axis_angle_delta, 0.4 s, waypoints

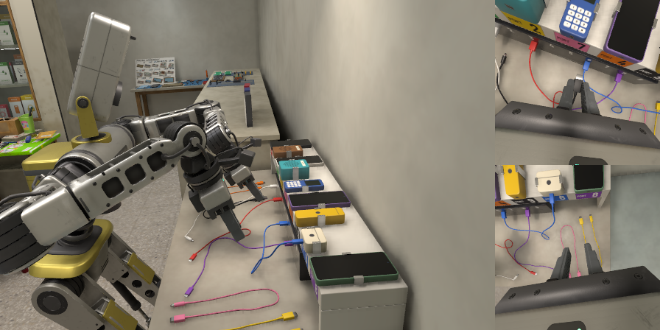R 436 -343 235, 36 7 -93, 20 -98 0, 27. L 489 -16 143, 49 9 -87, 16 -99 -1, 15. Base. Camera 472 -953 610, -1 93 -37, 100 -1 -6

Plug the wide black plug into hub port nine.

right position: 0.0 0.0 0.0; rotation: 0.93 -0.15 0.34 0.1
left position: 0.9 -4.1 0.1; rotation: -0.09 -0.04 1.00 6.2; gripper: 0.0
base: 0.0 0.0 0.0
